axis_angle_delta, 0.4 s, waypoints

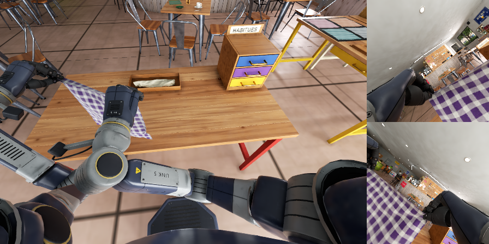R 417 133 361, 74 -4 -67, 67 -3 74, 0, tips 14 46 125, 23 52 126, 2 49 126, -12 45 120, -27 49 109. L 545 391 364, 71 -24 -67, -63 22 -75, 0, tips 13 -46 124, 23 -51 126, 3 -51 126, -11 -44 120, -28 -49 109. Base. Head -6 54. Camera 105 -6 661, 58 -6 -81, -10 -100 0

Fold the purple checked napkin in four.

right position: 0.0 0.0 0.0; rotation: -0.82 0.38 -0.43 0.1; thumb: 0.4 3.1 -1.5; index: -0.5 -2.0 -0.9; middle: 0.3 -1.0 -0.6; ring: 0.0 0.0 0.0
left position: 0.0 0.1 -0.1; rotation: -0.41 -0.19 0.89 0.6; gripper: 0.0; thumb: 0.6 -2.7 -1.4; index: -0.4 1.6 -0.7; middle: 0.2 0.8 -0.5; ring: 0.0 0.0 0.0; little: 0.0 0.0 0.0
base: -0.3 2.6 -5.8
